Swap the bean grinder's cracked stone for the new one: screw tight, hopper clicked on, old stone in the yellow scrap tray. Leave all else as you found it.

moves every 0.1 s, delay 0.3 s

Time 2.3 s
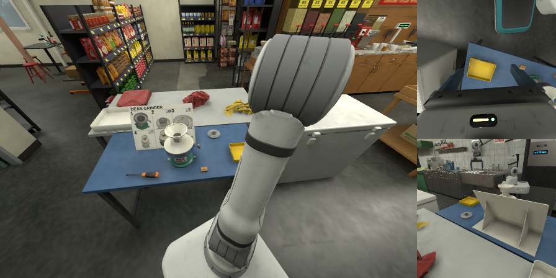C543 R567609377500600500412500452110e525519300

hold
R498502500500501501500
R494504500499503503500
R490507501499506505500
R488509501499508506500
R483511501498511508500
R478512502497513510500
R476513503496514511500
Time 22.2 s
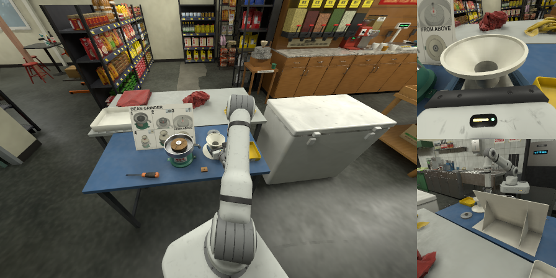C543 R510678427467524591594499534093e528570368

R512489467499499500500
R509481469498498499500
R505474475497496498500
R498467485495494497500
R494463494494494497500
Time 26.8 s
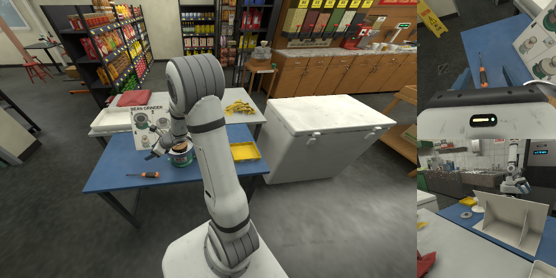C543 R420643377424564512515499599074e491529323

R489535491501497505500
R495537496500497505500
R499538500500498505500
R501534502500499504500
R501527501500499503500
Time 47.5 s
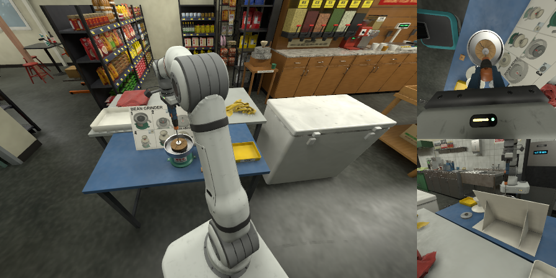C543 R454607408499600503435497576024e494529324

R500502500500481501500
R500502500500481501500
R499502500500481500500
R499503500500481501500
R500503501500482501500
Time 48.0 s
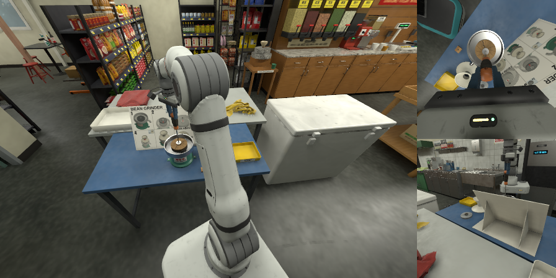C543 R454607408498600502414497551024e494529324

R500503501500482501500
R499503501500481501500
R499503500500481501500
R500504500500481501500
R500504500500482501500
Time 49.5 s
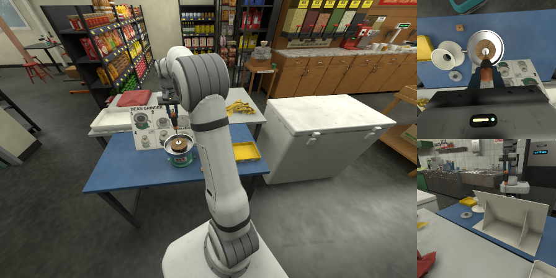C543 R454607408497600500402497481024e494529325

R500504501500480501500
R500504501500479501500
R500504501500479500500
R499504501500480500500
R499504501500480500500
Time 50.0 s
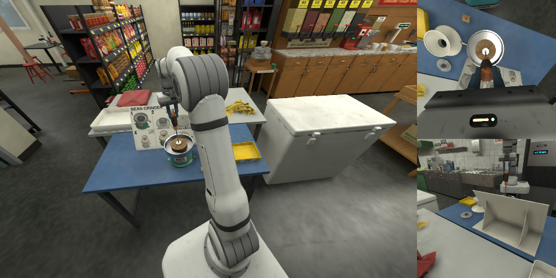C543 R454607408497600499414497449024e494529325

R500504500500480500500
R500504501500479500500
R500504501500479500500
R499504501500480500500
R499504500500480500500
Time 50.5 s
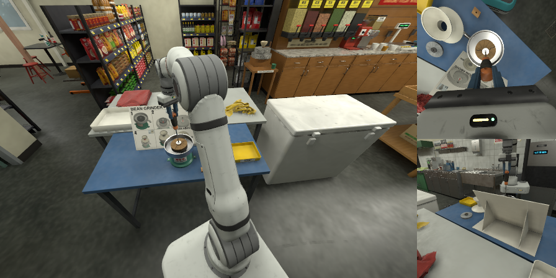C543 R454607408498600498438497422024e493530326

R499504500500480500500
R500504500500479501500
R500504501500479501500
R499505501500480501500
R499505501500480500500
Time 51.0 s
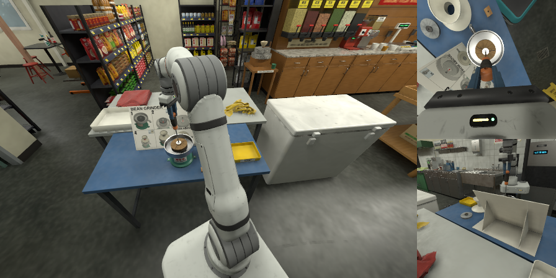C543 R454606408499600497469497405024e493530327

R499505501500480500500
R499505501500481501500
R500505501500487501500
hold
hold
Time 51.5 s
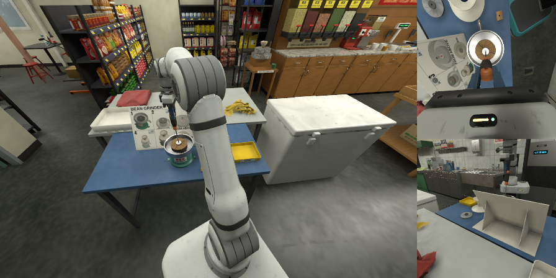C543 R454606408500600497504497400024e493530327

hold
R499505501500492500500
R499505501500485500500
R500505501500481501500
R500505500500480501500
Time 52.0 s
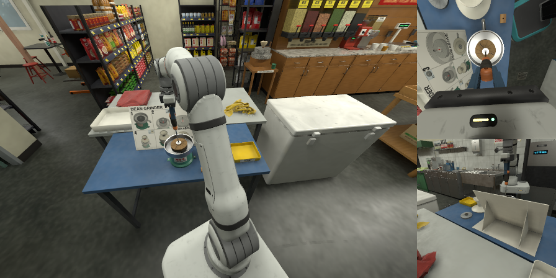C543 R454606408500600497515497401024e492530327

R499505500500480501500
R499505501500480500500
R499505501500481500500
R500504500500481501500
R500504500500480501500
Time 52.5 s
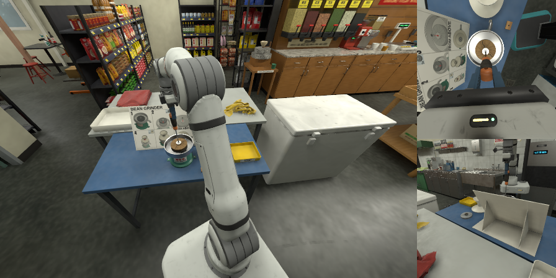C543 R453606408501600497545497411024e492531327

R499504500500480500500
R499504501500480500500
R499504501500480500500
R500504501500480501500
R500504500500481501500
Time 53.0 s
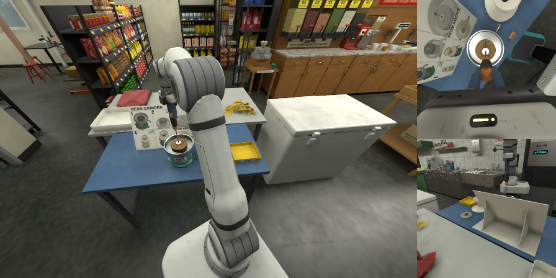C543 R454606408502600497572497431024e492531327

R499504500500481501500
R499504500500480500500
R499504500500480500500
R500504500500480501500
R500505500500480501500
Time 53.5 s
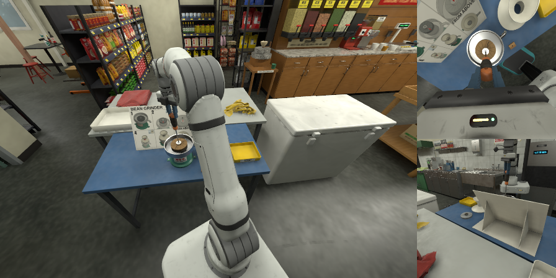C543 R454606408503600498591497459024e492531327

R499505501500480500500
R499505501500481500500
R499505501500481500500
R500505501500480501500
R499505500500481500500
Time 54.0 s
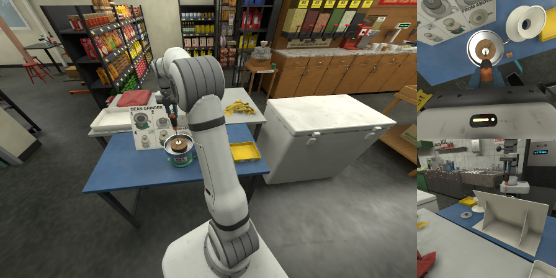C543 R454606408504600499600496496024e492530327

R499505501500488500500
hold
R500505501500499501500
hold
hold
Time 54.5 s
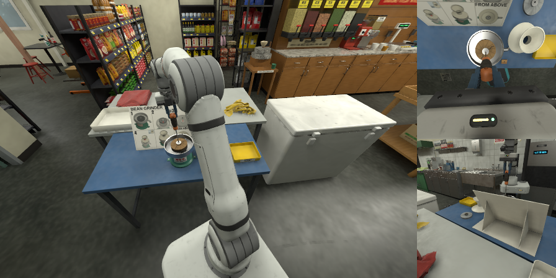C543 R454606408504600500597496523024e492530327

R499504500
R500502500
R500500501
R500498501
R500495500
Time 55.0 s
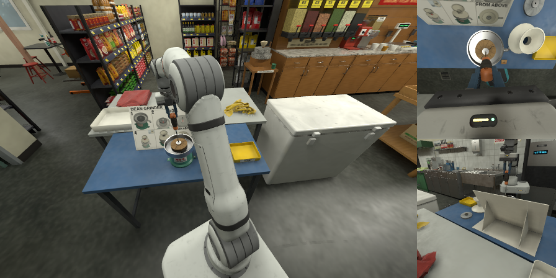C543 R454606407504600500597497524024e492530326

R500492500
R500490500
R500491500
R500493500
R500494500
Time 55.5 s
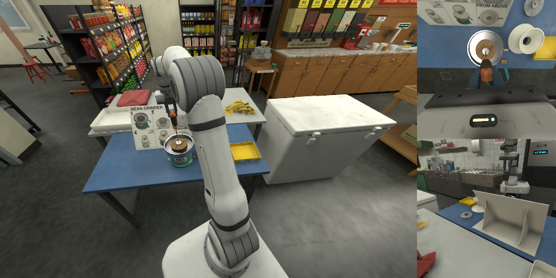C543 R454604408503600500597497524024e492530326

R500495500
R500497500
hold
R500499499
hold
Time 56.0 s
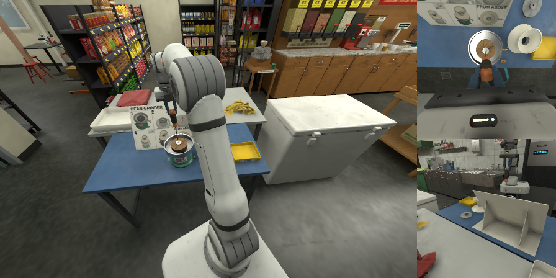C543 R454601408503600500597497524024e492530325

hold
R500500500500519500500
R500501500500538500500
R500501500500547500500
R501501500500547500500
R501501500500548500500
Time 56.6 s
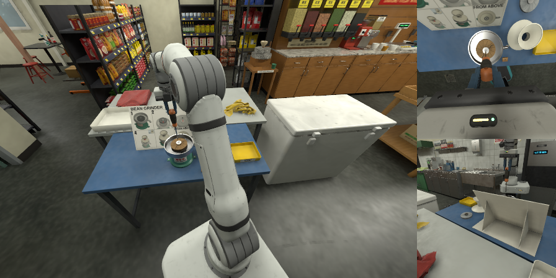C543 R454601407503600499600497507024e492530325

R501501500500548500500
R501501500500548500500
R501501500500548500500
R501501500500548500500
R501501499500548500500
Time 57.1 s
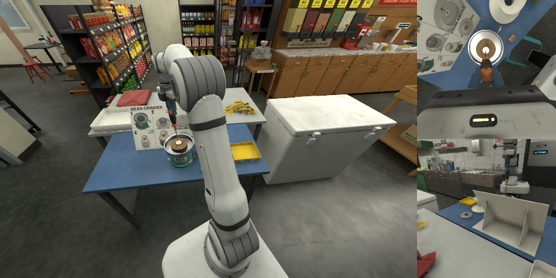C543 R453602408501600497571497430024e493530326

R500501499500548500500
R500500499499548500500
R500500500499548500500
R500501500500548500500
R500501499500548500500
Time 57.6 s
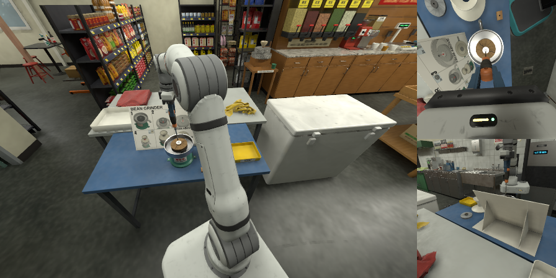C543 R454603408499600497493497400024e493530326

R500501499500548500500
R500501500500548500500
R500501500500548500500
R500500499500548500500
R500500499500548500500
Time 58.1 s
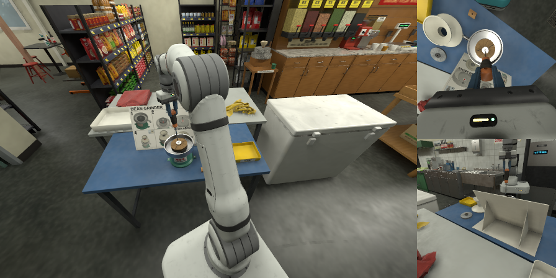C543 R454603408497600499420497440024e494529325

R500500499500548500500
R500501499500548500500
R500501499500548500500
R500501499500548500500
R499501500500548500500
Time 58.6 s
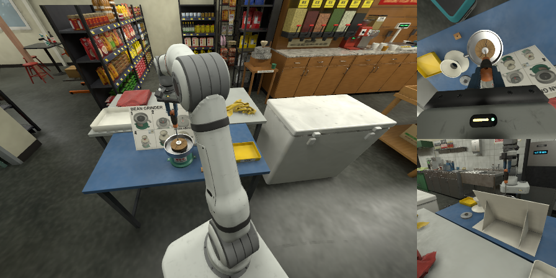C543 R454604408497600501402497521024e494528324

R499501500500547500500
R499501500500543500500
R500502500500537500500
R500501500500523500500
hold
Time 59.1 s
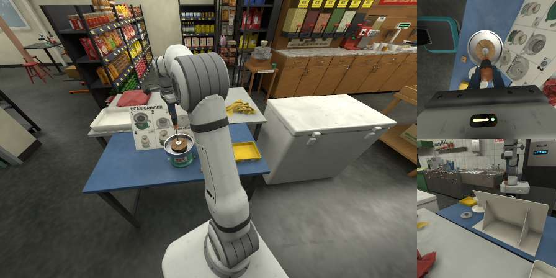C543 R454605408499600503451497587024e494528323

hold
hold
R500501500
R500502500
R500503499
R500502499
